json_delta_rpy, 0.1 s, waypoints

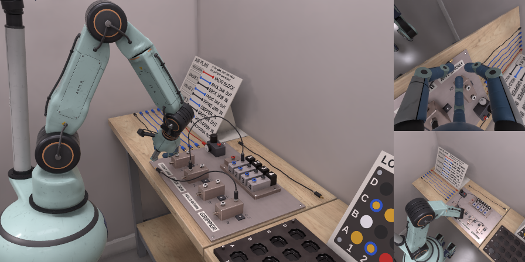R 318 43 79, 4 61 -79, 90 33 30, 24, tips 0 -20 146, 17 10 146, -18 9 146. Camera -279 -1015 755, 53 73 -44, 81 -59 -2

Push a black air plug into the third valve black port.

{"arm": {"position": {"x": -0.3, "y": 4.5, "z": -20.7}, "rotation": {"roll": 4.3, "pitch": -0.4, "yaw": -1.0}, "grip": 0.16, "thumb": {"thumb_x": 0.0, "thumb_y": -0.1, "thumb_z": 0.0}, "index": {"index_x": 0.1, "index_y": 0.1, "index_z": 0.0}, "middle": {"middle_x": 0.1, "middle_y": 0.0, "middle_z": 0.0}}}
